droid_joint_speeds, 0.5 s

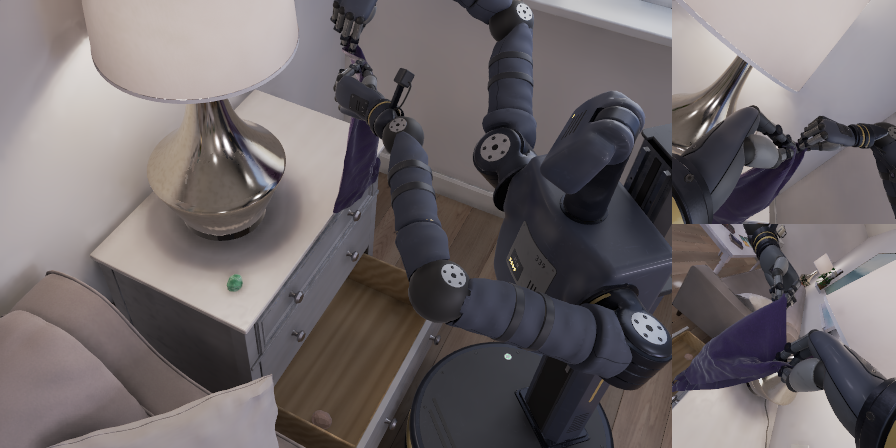R joints 53 122 -30 84 -30 87 113, 301 -548 1135, 31 0 -95, 63 75 20, 0, tips 18 51 120, 28 57 126, 5 39 119, -10 42 56, -22 42 51. L joints 110 -17 -81 83 40 -25 150, 316 -418 1173, -43 -89 -16, -89 45 -8, 0, tips 14 -40 125, 24 -48 125, 7 -50 126, -10 -43 56, -22 -42 51. Torso joints 537. Camera 692 661 2007, -19 -63 -75, -96 28 1

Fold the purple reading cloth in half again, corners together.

[-0.15, -0.24, 0.12, -0.30, 0.05, 0.00, -0.09, 1.00, 0.000, 0.000, 0.000, 0.000, 0.000, 0.000, 0.000, 0.000, 0.000, 0.000, 0.000, 0.000, 0.000, 0.000, 0.000, -0.18, -0.06, -0.06, -0.17, -0.17, 0.12, -0.01, 1.00, 0.000, 0.000, 0.000, 0.000, 0.000, 0.000, 0.000, 0.000, 0.000, 0.000, 0.000, 0.000, 0.000, 0.000, 0.000, 0.000]
